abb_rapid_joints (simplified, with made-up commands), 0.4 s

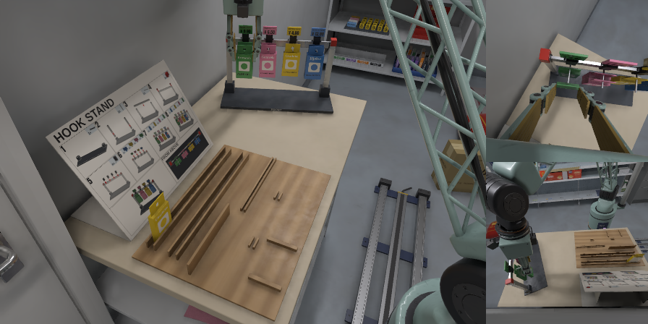R joints 37 37 76 -9 54 37, 761 -615 1057, 9 -24 -97, -94 -35 0, 57. Torso joints 10. Base. Camera 293 426 1529, 31 -70 -64, -91 -42 1
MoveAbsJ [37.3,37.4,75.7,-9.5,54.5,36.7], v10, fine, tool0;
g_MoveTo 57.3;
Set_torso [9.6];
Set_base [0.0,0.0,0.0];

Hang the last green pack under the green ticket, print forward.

MoveAbsJ [38.0,39.1,72.6,-9.1,55.7,35.7], v60, fine, tool0;
g_MoveTo 48.1;
Set_base [0.0,0.1,0.0];
